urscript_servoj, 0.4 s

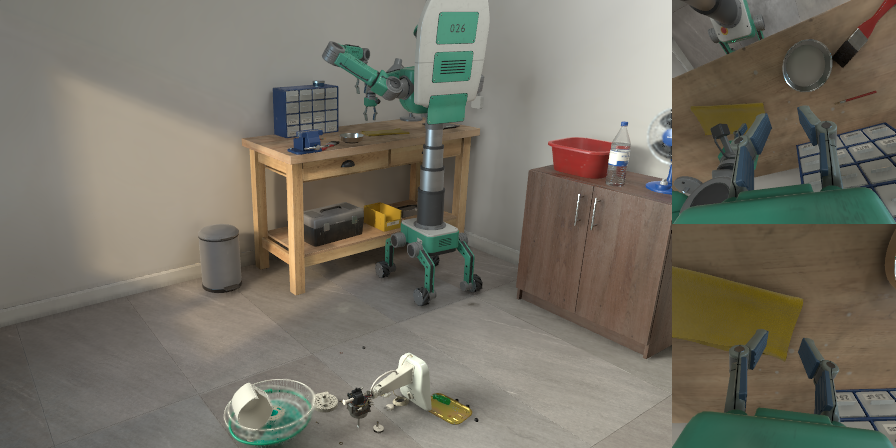R joints 99 -16 71 60 -71 -76 80, 489 150 989, 0 0 -100, 13 99 0, 41. L joints 143 52 57 124 -59 -84 61, 371 280 1177, 0 0 -100, 0 100 0, 36. Torso joints 381. Base. Camera -2743 2031 1594, 84 -43 -33, -45 -89 0
servoj([1.7356, -0.2809, 1.2412, 1.0522, -1.2373, -1.3267, 1.3970]) # right
rq_move(165) # right
servoj([2.4962, 0.9016, 0.9971, 2.1688, -1.0215, -1.4591, 1.0714]) # left
rq_move(176) # left
set_torso([0.381])
set_base([0.000, 0.000, 0.0000])

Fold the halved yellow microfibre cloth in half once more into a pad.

servoj([1.6676, -0.3086, 1.1841, 0.9488, -1.2501, -1.2906, 1.3356]) # right
set_base([0.000, 0.000, -0.0003])
